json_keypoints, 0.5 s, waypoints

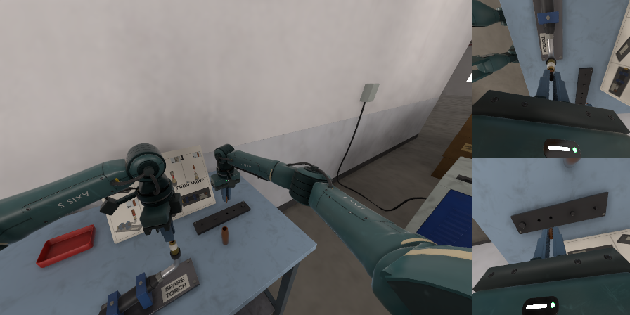R 607 -196 109, 0 0 -100, -14 99 0, 8. L 424 19 215, -1 -2 -100, 99 -17 0, 8. Base. Camera 114 -35 573, 82 -34 -46, -39 -92 0
{"right": {"points": [606.8, -195.8, 228.8, 609.3, -209.7, 108.8, 605.2, -181.7, 108.8]}, "left": {"points": [424.6, 21.6, 335.3, 437.7, 17.0, 215.3, 409.6, 21.7, 215.4]}, "base": [0.0, 0.0, 0.000]}

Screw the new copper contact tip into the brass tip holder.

{"right": {"points": [585.1, -167.1, 265.1, 588.5, -176.5, 145.1, 582.6, -157.4, 145.1]}, "left": {"points": [433.1, 38.3, 366.5, 447.5, 32.9, 246.8, 422.7, 38.9, 246.2]}}
